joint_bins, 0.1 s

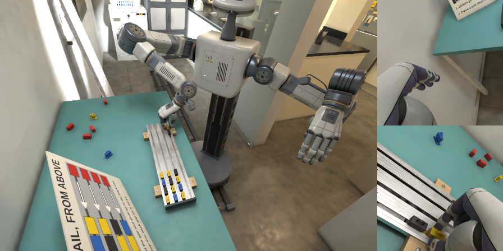R joints 109 15 -121 125 -109 91 -29, 424 -82 40, 0 0 -100, 76 -65 0, 2, tips 15 34 124, 16 58 125, 7 45 62, -10 43 56, -22 42 51. L joints -9 75 48 119 81 -95 18, 406 464 240, 0 0 -100, -100 0 0, 96, tips 15 12 123, 21 -106 124, 4 -106 125, -13 -107 122, -28 -104 102. Torso joints 654. Base. Camera 973 347 663, -66 -37 -66, -54 84 7

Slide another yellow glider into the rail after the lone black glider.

128 128 128 128 128 128 128 21 128 127 128 128 130 128 128 128 128 128 128 128 128 128 128 128 128 128 128 128 128 128 255 128 128 128 128 128 128 128 128 128 128 128 128 128 128 128 128 128 128 128
